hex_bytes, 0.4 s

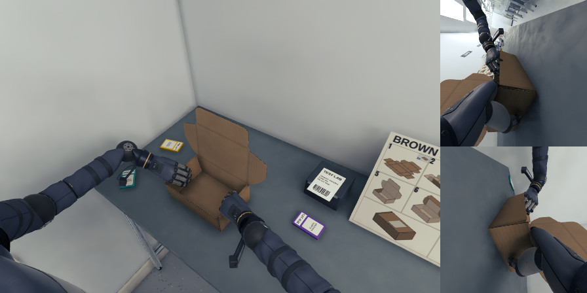R -12 778 506, 21 76 61, -80 -23 56, 4, tips 13 40 122, 21 58 124, 5 59 125, -12 62 121, -28 65 110. L -205 778 641, 52 79 33, -70 17 69, 18, tips 15 -33 123, 22 -67 124, 4 -66 124, -12 -66 121, -27 -69 109. Base. Camera 1655, -6 69 72, 100 9 0

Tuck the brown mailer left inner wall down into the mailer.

800800800800800800FFF8008008008008008008008008008008008008008008007FB7FC7FD800800800EA37E18F786280277B81E8007C380F8007FB80E800800800800800800
